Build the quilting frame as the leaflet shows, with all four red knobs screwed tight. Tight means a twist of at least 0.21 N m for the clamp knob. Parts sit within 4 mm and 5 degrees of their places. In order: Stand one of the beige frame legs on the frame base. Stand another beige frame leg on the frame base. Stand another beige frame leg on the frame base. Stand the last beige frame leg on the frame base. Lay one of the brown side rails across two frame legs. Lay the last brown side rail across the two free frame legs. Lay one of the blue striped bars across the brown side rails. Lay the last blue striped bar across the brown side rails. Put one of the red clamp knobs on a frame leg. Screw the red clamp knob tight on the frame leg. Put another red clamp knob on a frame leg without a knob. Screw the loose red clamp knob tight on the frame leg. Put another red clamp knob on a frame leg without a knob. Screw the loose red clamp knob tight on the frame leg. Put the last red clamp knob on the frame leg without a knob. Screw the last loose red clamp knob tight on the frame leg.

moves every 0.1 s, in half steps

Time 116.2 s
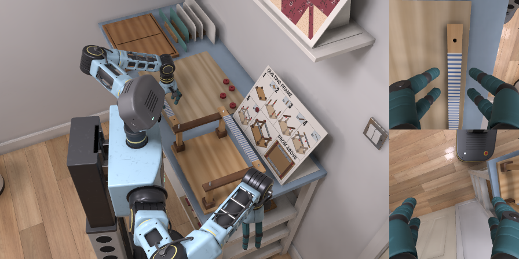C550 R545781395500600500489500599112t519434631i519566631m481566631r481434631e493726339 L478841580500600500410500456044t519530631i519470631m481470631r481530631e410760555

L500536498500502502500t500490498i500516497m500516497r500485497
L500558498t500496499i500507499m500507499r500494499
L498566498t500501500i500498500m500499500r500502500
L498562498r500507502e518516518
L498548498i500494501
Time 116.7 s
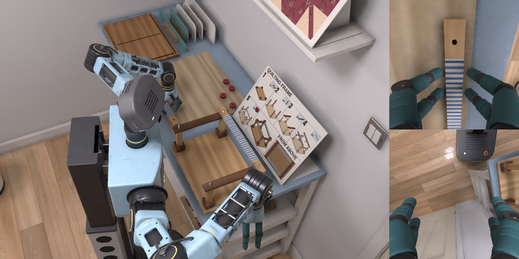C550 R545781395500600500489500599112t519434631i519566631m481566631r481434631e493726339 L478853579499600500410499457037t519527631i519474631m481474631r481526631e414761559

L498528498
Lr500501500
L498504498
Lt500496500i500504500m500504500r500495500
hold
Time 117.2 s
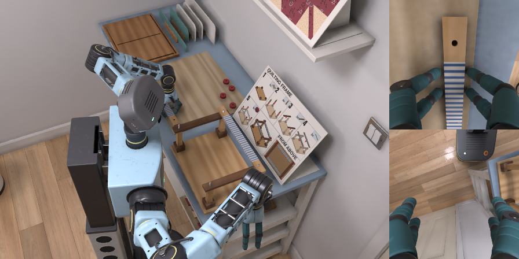C550 R545781395500600500489500599112t519434631i519566631m481566631r481434631e493726339 L478855579500600500410500457038t519527631i519473631m481473631r481527631e415762559

L498500500t500496500
Lt500496500i500504500m500504500r500495500
Lt500496500i500504500m500504500r500495500
Lt500496500i500504500m500504500r500495500
Lt500501500i500504500m500499500r500495500
Li500499500r500494500
Lt500499500i500501500m500502500r500498499
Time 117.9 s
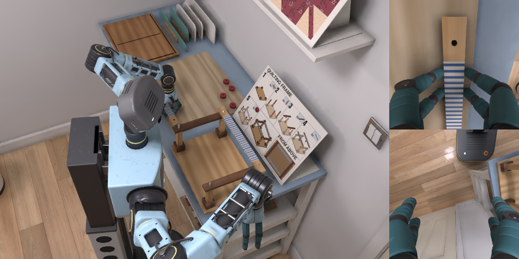C550 R545781395500600500489500599112t519434631i519566631m481566631r481434631e493726339 L478855579499600500410499457029t519522631i519478631m481477631r481522632e415762559

Lt500486496i500520493m500521493r500479492
Lt500474488i500538480m500538480r500462479
L500500500t500468482i500547468m500546468r500454467
hold
L498496500r500456468
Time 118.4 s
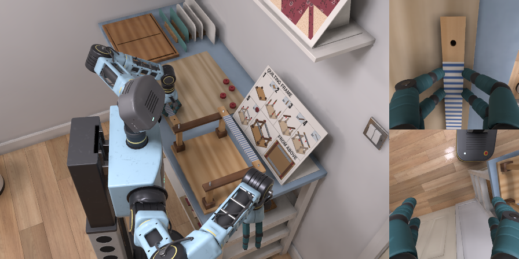C550 R545781395500600500489500599112t519434631i519566631m481566631r481434631e493727339 L478855579500600500410500457023t519518629i519479631m481480631r481519630e415762559

L498488500t500471484m500546468r500456469
L498466500
L500442498
L500424498
L498422498e478490478
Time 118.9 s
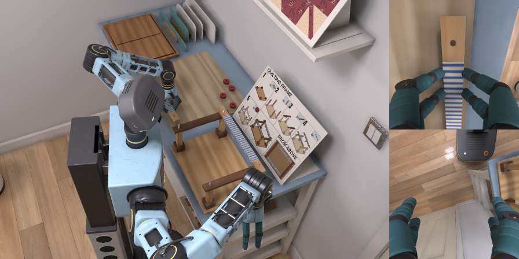C550 R545781395500600500489500599112t519434631i519566631m481566631r481434631e493726339 L478847579500600500410500457023t519518629i519479631m481480631r481519630e412760557

L498444498
hold
L500490500
hold
hold
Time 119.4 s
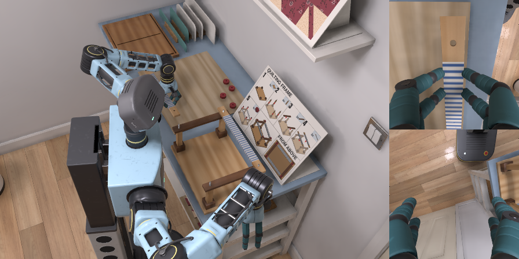C550 R545781395500600500489500599112t519434631i519566631m481566631r481434631e493726339 L478840579500600500410500457023t519518629i519479631m481480631r481519630e410760555

hold
L511470487
L529440475
L551408459
L568392445500502500500e523502525
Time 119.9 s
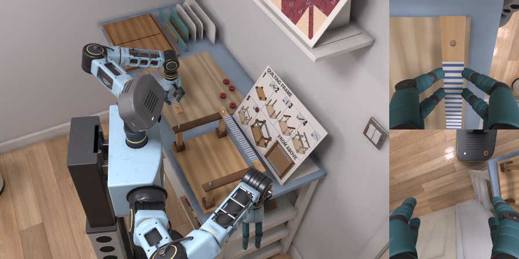C550 R545781395500600500489500599112t519434631i519566631m481566631r481434631e493726339 L483830575500600500410500457023t519518629i519479631m481480631r481519630e411759556

L582390429e542508541
L590396415500502500500e560512555
L593408404e587512566
L592418395500502500500e607514570
L589430383e629514568
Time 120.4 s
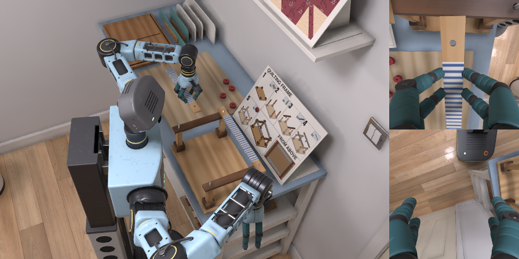C550 R545781395500600500489500599112t519434631i519566631m481566631r481434631e493727339 L502810557499600500409500458023t519518629i519479631m481480631r481519630e425761567

L586438375e646514562
L579448366e664516550
L574456357498502498500
L563464350
L553472345
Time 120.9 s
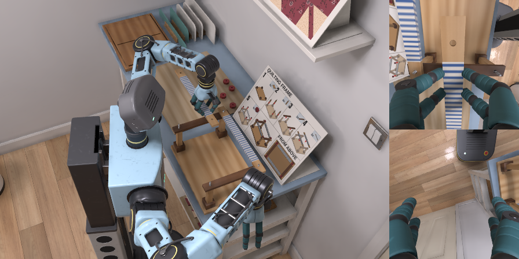C550 R545781395500600500489500599112t519434631i519566631m481566631r481434631e493726339 L518800528500600500409500459023t519518629i519479631m481480631r481519630e459764577

Re500500500 L542480340498502500500t499472485i500546467m500546467e693512469
L534486337e687504446
L522494335e675498427
L512498336e657480410
L503506341498502498500e635474402
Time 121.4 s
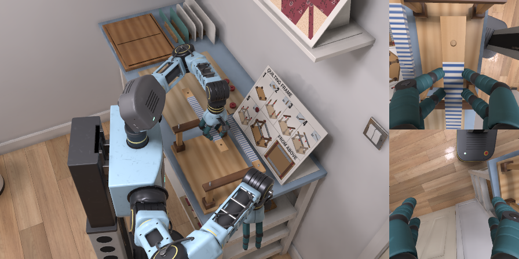C550 R545781395500600500489500599112t519434631i519566631m481566631r481434631e493726339 L525798495499600500409499460023t518518629i519479631m481480631r481519630e497765566

L496510353e614472400
L491512376
L490512404498502500500
L492508441
hold
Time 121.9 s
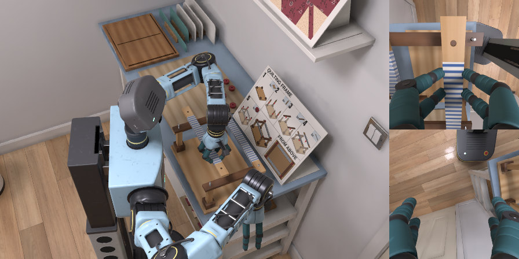C550 R545781394500600500489500599112t519434631i519566631m481566631r481434631e493726339 L524801473500600501408500461023t518518629i519479631m481480631r481519630e516761548

hold
hold
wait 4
L498500502
hold
hold
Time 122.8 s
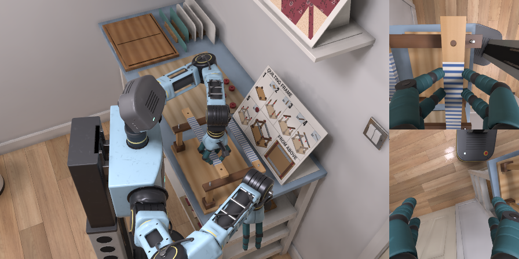C550 R545781395500600500489500599112t519434631i519566631m481566631r481434631e493726339 L524801473500600500408500461023t518518629i519479631m481480631r481519630e516761547

L486510498502500500500
L475522493
L461536486504500500500m500546466r500457470
L456542483
L459540485504500502500
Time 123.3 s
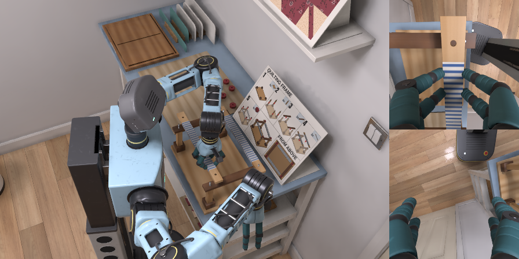C550 R545781395500600500489500599112t519434631i519566631m481566631r481434631e493726339 L519806471500600501408500461023t518518629i519479631m481480631r481519630e518763545

L467534488
L479528494
L486524496
L494520499
L496516500
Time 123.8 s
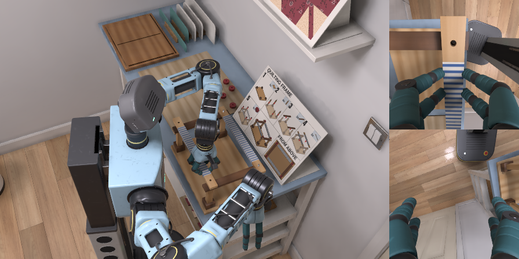C550 R545781395500600500489500599112t519434631i519566631m481566631r481434631e493726339 L515813469499600502408500461023t518518629i519479631m481480631r481519630e519766543

L498510502
hold
hold
hold
L498506500
L498514500
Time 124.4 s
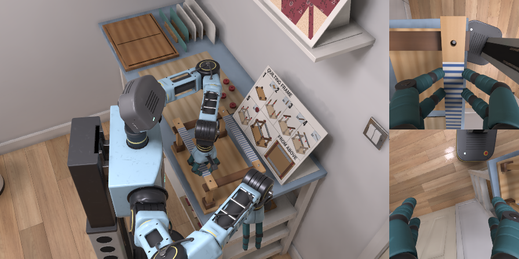C550 R545781395500600500489500599112t519434631i519566631m481566631r481434631e493726339 L515814469499600502408500461023t518518629i519479631m481480631r481519630e519767544

L498520500
L498520502
hold
L498506502t501472486i500546466m500546465
hold
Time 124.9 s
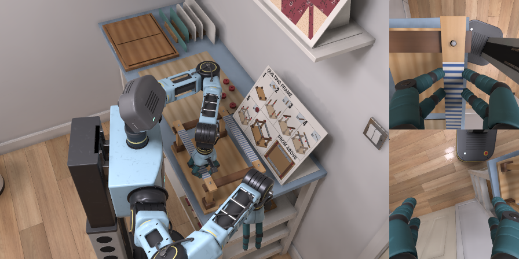C550 R545781395500600500489500599112t519434631i519566631m481566631r481434631e493726339 L515817469499600502408500461023t518518629i519479631m481480631r481519630e519769544

hold
Lt500478490i500538478m500538477r500465480
L498496502t500492498i500514495m500514495r500487496
L500482504500496500500t500501500i500499500m500499500r500501500
L505464511500492500500t500503500i500497500m500497500r500503500
L519446532500478498500t500504500i500495500m500495500r500504500
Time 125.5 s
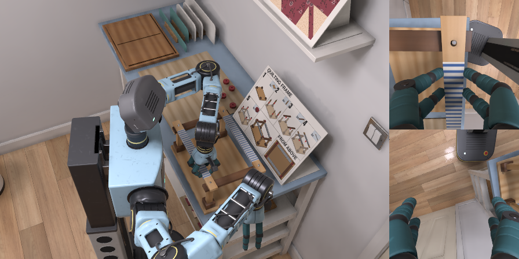C550 R545781395500600500489500599112t519434631i519566631m481566631r481434631e493726339 L515815469499600502409500459028t519521630i519477631m481477631r481521631e518768544

L534438558500462500500t500509500i500492500m500492500r500509499
L553440590500446500500t499509500r500510499
L566450616500438500500t499506501i500496500r500506500
L574460633500436500500m500498500
L575468641500440498500t500499501
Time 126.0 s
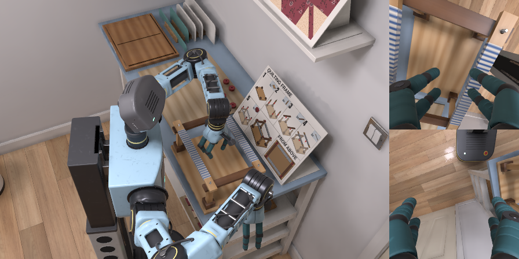C550 R545781395500600500489500599112t519434631i519566631m481566631r481434631e493726339 L526804487498600501428499430044t518531631i519470631m481470631r481530631e506764559

L575474643502442498500
L572480647502444498500
L568484648502446498500
L564490652502446500500
L557496655502446498500e445496524
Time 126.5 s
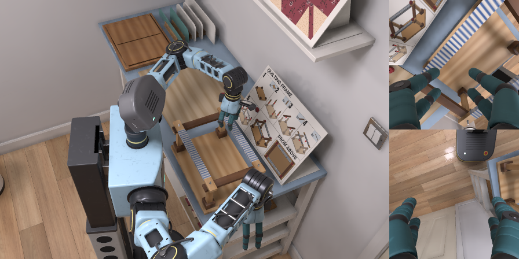C550 R545781395500600500489500599112t519434631i519566631m481566631r481434631e493726339 L540800514498600499458499409043t518530631i519470631m481470631r481530631e490764570

L553502657502444498500
L545510658504442498500
L537518659504440498500
L527532658504438498500
L517546655502434498500
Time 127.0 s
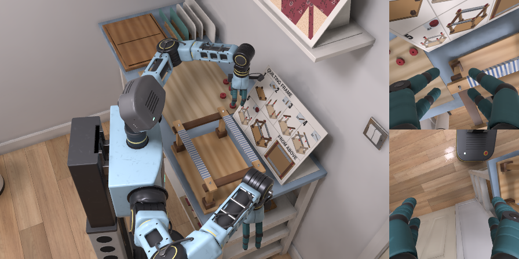C550 R545781395500600500489500599112t519434631i519566631m481566631r481434631e493726339 L551802550498600499503499400043t518530631i519470631m481470631r481530631e481765573

L506564648502430498500
L497582636504428498500
L491600618504428498500
L485614599504430498500
L486620573504436498500
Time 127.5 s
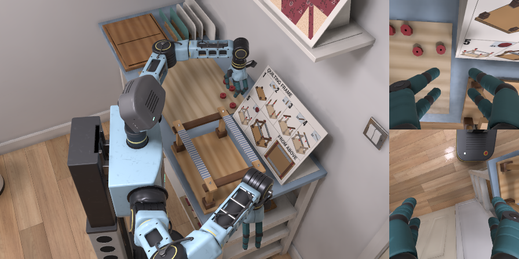C550 R545781395500600500489500599112t519434631i519566631m481566631r481434631e493726339 L552817576499600498547499412043t518530631i519470631m481470631r481530631e476768575

L486620553504442498500
L488606533504454498500
L492586519502464498500e504512498
L493554507502478498500e502502500
L496528504e502502498
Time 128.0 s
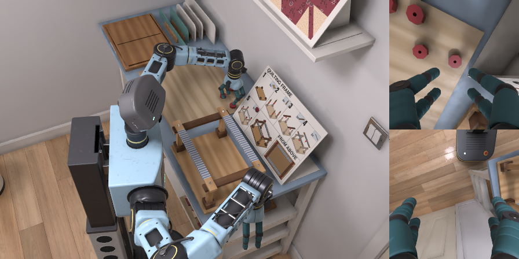C550 R545781395500600500489500599112t519434631i519566631m481566631r481434631e493726339 L550840585499600499576500436043t518530631i519470631m481470631r481530631e475772575

hold
hold
hold
hold
L500514496t500497499i500504500m500504500r500496500
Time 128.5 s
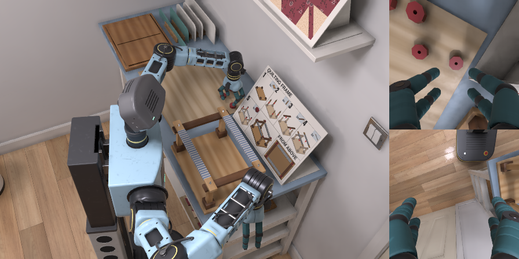C550 R545781395500600500489500599112t519434631i519566631m481566631r481434631e493726339 L550841586500600500577500437043t518530631i519470631m481470631r481530631e475772575

L501530494500502500500t500490497i500514497m500514497r500486497
L501548494t500496499i500505499m500506499r500494499
L501556494t500501501i500499501m500499501r500501501
L500552496500502498500t500505502i500494502
L498544496t500504501
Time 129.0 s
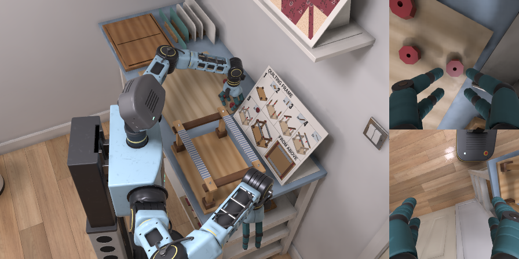C550 R545781395500600500489500599112t519434631i519566631m481566631r481434631e493726339 L550849585500600500577500436033t518525631i519476630m481476630r481524630e477775574

L498526496t500503500r500502500
Lt500501500m500499500
hold
L498498500t500495500i500505500m500506500r500495500
Lm500505500
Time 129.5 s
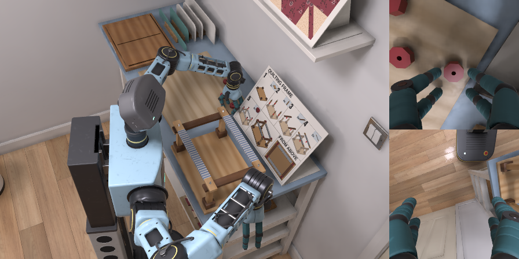C550 R545781395500600500489500599112t519434631i519566631m481566631r481434631e493726339 L550854585500600500576500435038t518527631i519473631m481474631r481527631e478776574

Lt500495500i500505500m500506500
Lt500495500i500504500m500504500r500495500
Lt500492498i500512497m500512497r500488497
Lt500497500i500502500m500501500r500498500
Lt500493498i500512496m500511496r500490497
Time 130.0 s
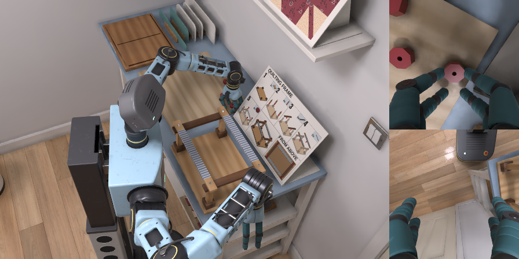C550 R545781395500600500489500599112t519434631i519566631m481566631r481434631e493726339 L550854585500600500576500435026t518521631i519479631m481484630r481516630e478776574

Lt500487495i500522491m500517492r500484493
Lt500488495i500520492m500516493r500485494
Lt500490497i500516495m500507498r500494498
Lt500493499i500512497m500498502r500502502
Lt500495499i500510497m500495502r500505502
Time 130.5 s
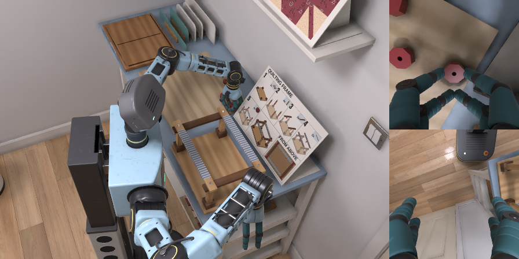C550 R545781395500600500489500599112t519434631i519566631m481566631r481434631e493726339 L550854585500600500576500435024t518520631i519480631m481494627r481508627e478776574

L498496498t500496499i500508498m500494502r500506502
Lt500497499i500506498m500494502r500506502
Li500505499m500494503r500506502
L498494500t500497500i500504499
L498488500m500496501r500503501
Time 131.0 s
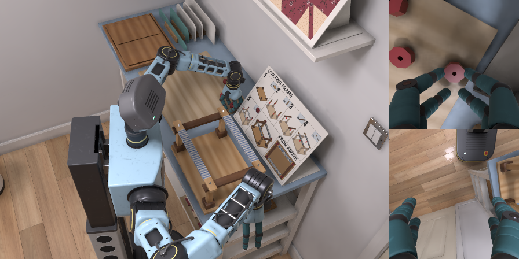C550 R545781395500600500489500599112t519434631i519566631m481566631r481434631e493726339 L550854585500600500576500435026t518521631i519479631m481486630r481515630e478775574

L498468500t500498500i500504499r500503501
L498450498m500498500
L498434498i500503499
L498434498
L498452498
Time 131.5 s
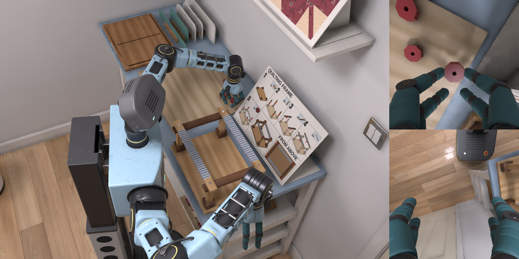C550 R545781395500600500489500599112t519434631i519566631m481566631r481434631e493726339 L550844585501600500576499436027t518521632i519479631m481484630r481518631e475773575

L498474498r500501500
hold
Lm500499500
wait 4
L498498498i500504499m500501500r500499500
Lt500497499
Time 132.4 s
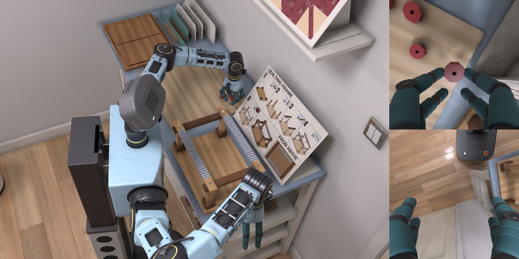C550 R545781395500600500489500599112t519434631i519566631m481566631r481434631e493726339 L550841585500600500576500435026t518521632i519479631m481483630r481519631e475772575

hold
L498498498
Lt500498499
hold
Lr500501500
L495480493t500496499i500506498m500502499r500498499
